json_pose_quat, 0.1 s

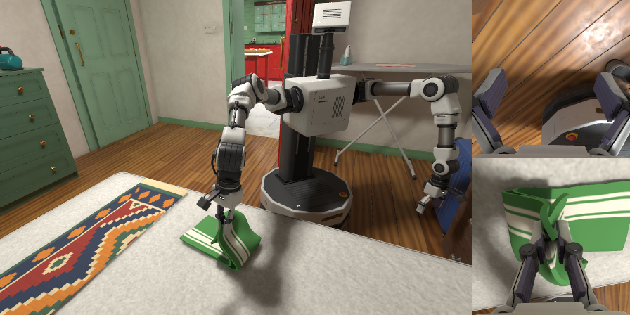R 574 -695 628, 3 -15 -99, -82 -57 6, 12. L 563 248 408, 0 0 -100, 0 -100 0, 96. Camera 1101 -828 1122, -85 29 -45, 33 94 -3
{"right": {"position": [0.574, -0.695, 0.628], "rotation": [0.059, 0.885, -0.459, 0.049], "gripper": 0.012}, "left": {"position": [0.563, 0.248, 0.408], "rotation": [0.001, -1.000, 0.000, 0.000], "gripper": 0.096}}

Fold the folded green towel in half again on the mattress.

{"right": {"position": [0.555, -0.709, 0.617], "rotation": [0.107, 0.880, -0.462, 0.016], "gripper": 0.006}, "left": {"position": [0.563, 0.248, 0.407], "rotation": [0.002, -1.000, 0.000, 0.000]}}
